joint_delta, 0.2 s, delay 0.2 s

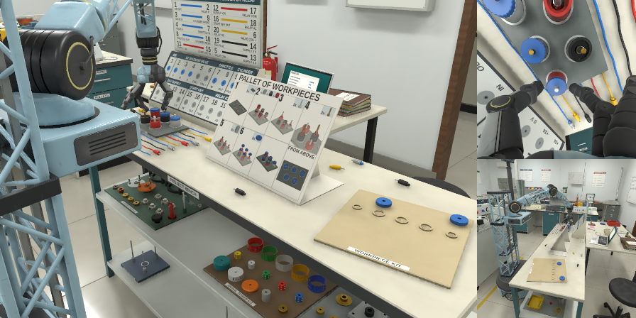R joints -30 63 20 68 -23 53 -86, 701 546 62, 1 -1 -100, -76 65 -1, 49, tips 0 -37 176, 30 124 158, 0 35 178, -30 124 157. Torso joints 581. Base. Camera -310 -841 566, 68 62 -41, 67 -74 -1

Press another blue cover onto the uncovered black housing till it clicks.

R503487503506502507499501t500500500i500500500m500500500r500500500 B500500500
